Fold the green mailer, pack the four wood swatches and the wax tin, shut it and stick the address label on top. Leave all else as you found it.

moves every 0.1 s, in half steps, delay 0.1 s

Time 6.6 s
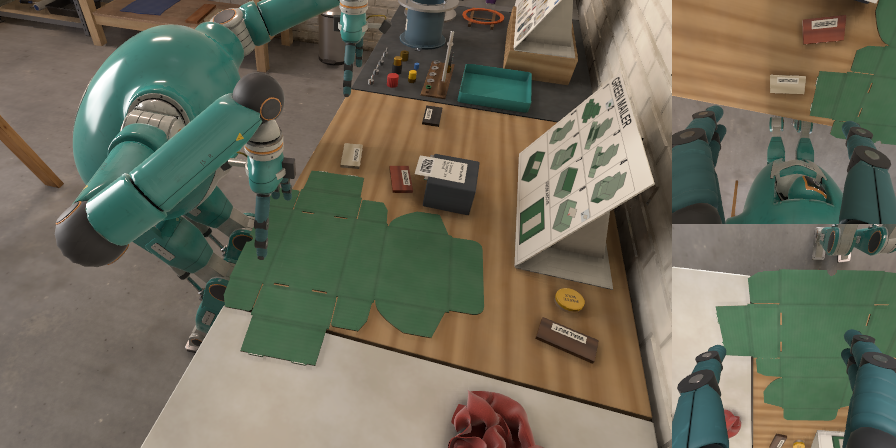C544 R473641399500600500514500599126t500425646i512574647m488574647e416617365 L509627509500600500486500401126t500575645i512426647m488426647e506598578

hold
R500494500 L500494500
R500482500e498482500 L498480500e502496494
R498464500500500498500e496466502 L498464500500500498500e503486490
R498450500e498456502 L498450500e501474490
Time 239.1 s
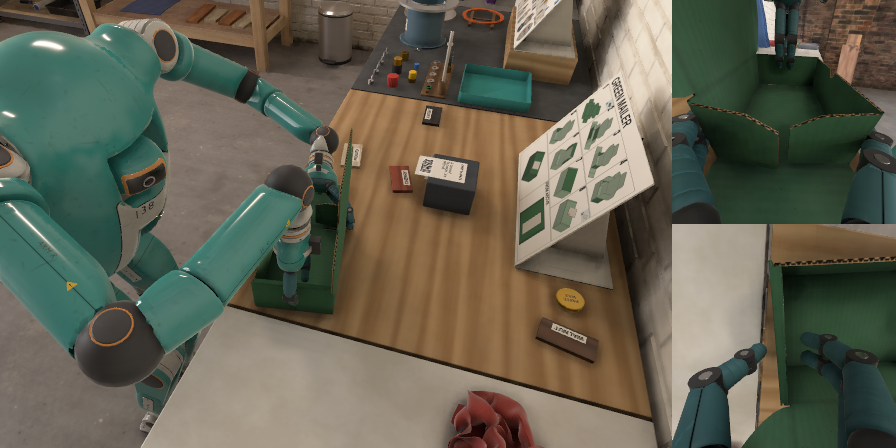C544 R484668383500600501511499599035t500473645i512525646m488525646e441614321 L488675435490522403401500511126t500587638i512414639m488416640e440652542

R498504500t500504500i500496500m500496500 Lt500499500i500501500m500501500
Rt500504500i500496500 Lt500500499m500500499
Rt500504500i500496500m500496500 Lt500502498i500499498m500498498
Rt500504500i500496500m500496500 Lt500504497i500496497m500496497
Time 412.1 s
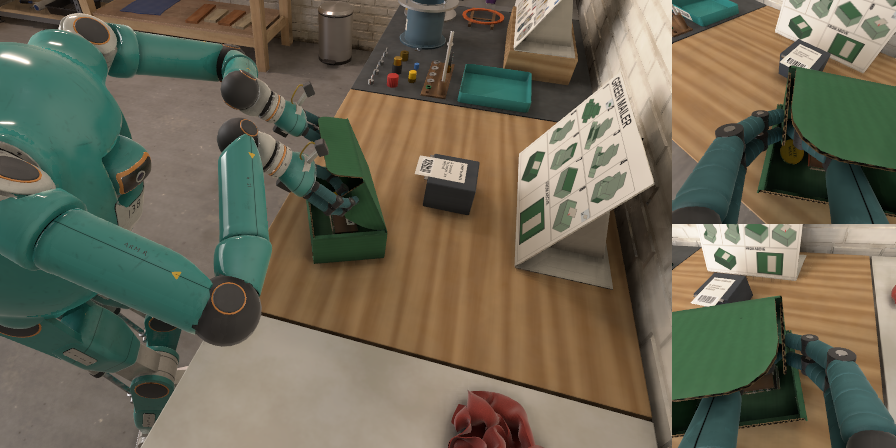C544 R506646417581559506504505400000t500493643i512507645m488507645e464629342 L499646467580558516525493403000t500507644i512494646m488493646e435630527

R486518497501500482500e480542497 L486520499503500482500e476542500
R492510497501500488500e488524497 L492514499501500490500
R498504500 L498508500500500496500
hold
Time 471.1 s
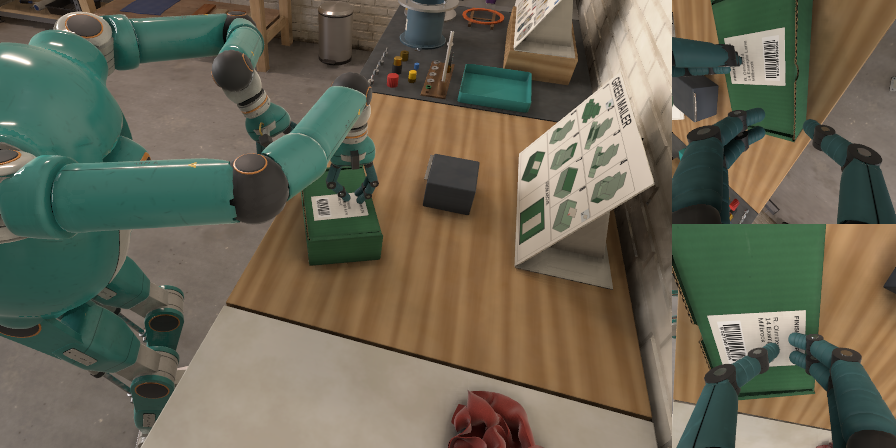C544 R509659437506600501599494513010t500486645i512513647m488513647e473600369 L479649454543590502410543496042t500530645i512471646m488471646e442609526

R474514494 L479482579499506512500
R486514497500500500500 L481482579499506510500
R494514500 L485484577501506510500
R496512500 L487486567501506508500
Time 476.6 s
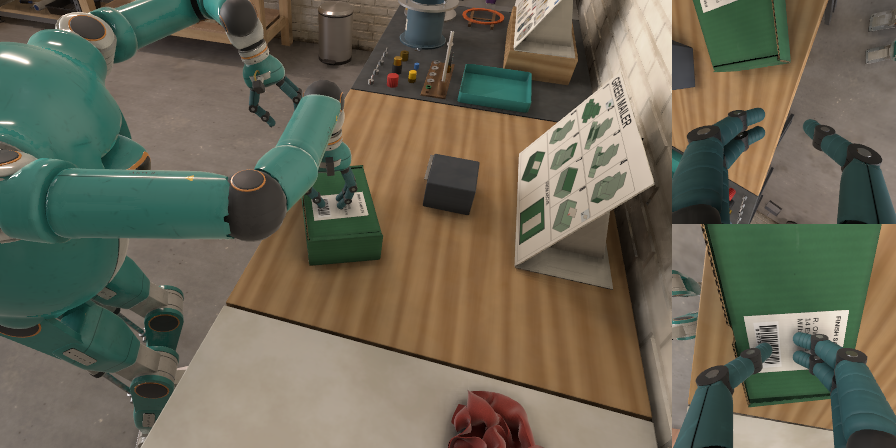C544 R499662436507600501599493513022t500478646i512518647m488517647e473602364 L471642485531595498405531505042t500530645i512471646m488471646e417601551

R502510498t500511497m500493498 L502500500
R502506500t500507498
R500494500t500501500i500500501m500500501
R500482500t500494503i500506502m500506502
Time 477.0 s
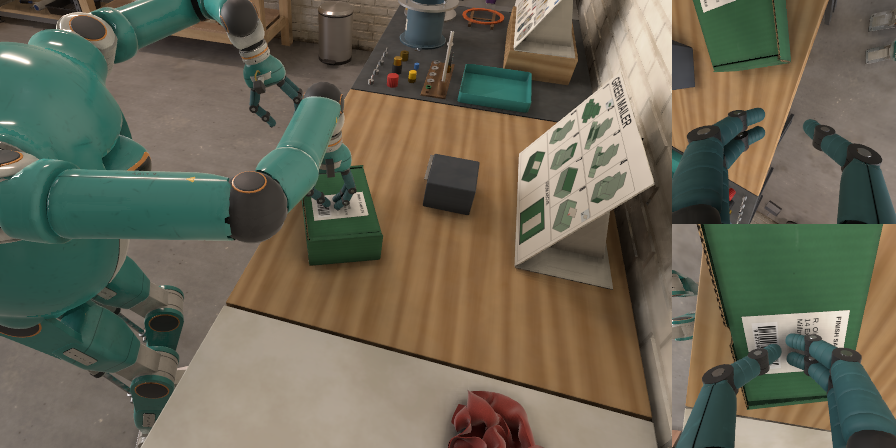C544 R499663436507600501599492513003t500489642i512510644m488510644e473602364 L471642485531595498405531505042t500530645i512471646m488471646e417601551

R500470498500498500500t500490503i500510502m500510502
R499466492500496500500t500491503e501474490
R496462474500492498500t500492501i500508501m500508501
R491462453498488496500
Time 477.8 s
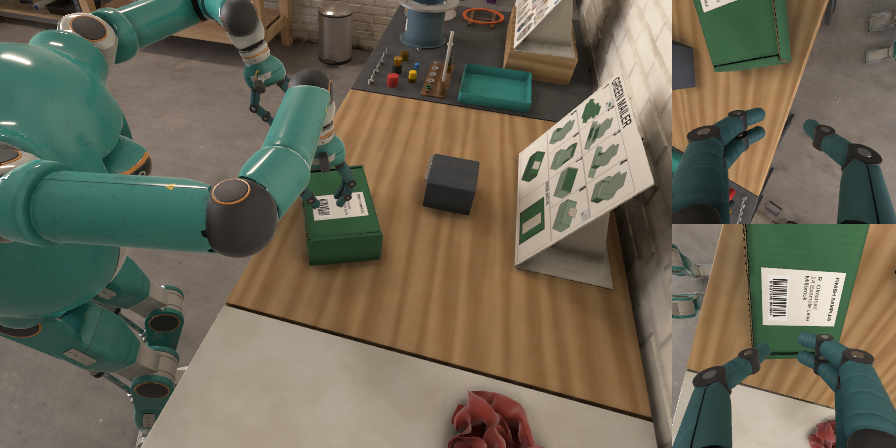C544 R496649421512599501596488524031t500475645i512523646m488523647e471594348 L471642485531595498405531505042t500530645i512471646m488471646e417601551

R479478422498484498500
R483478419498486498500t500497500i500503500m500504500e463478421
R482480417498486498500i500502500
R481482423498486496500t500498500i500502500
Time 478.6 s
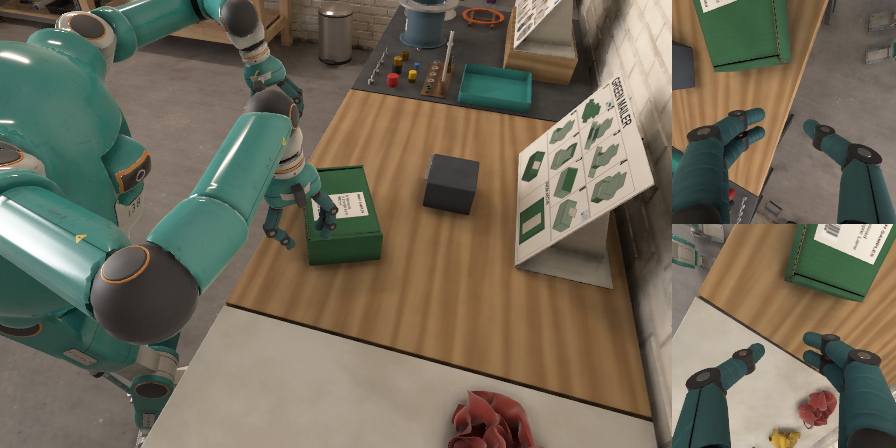C544 R488641389517598503588483544042t500470645i512529647m488529647e455587316 L471642485531595498405531505042t500530645i512471646m488471646e417600551

R497500484
hold
hold
hold
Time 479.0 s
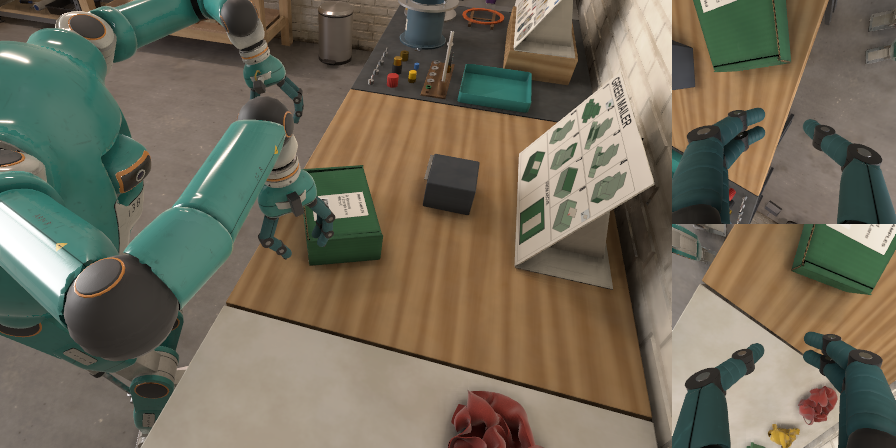C544 R487641385517598502588484545044t500469645i512530647m488530647e452587313 L471642485531595498405531505042t500530645i512471646m488471646e417600551

hold
hold
hold
hold
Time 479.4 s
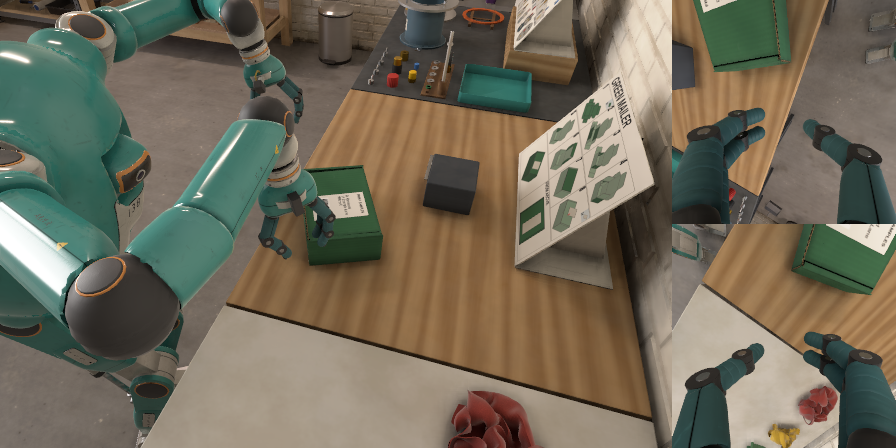C544 R487641385517598502588484545044t500469645i512530647m488530647e453587313 L471642485531595498405531505042t500530645i512471646m488471646e417600551

hold
hold
hold
hold
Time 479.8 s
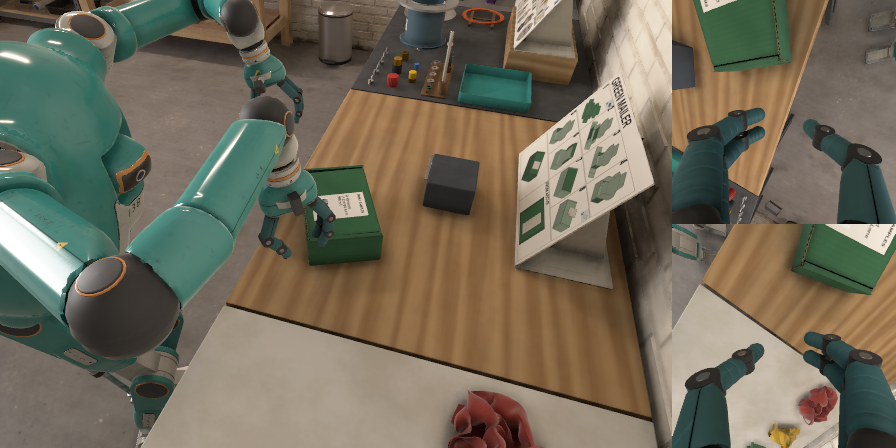C544 R487640385517598502588484545044t500469645i512530647m488530647e453587313 L471642485531595498405531505042t500530645i512471646m488471646e417600551

hold
hold
hold
hold
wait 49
done
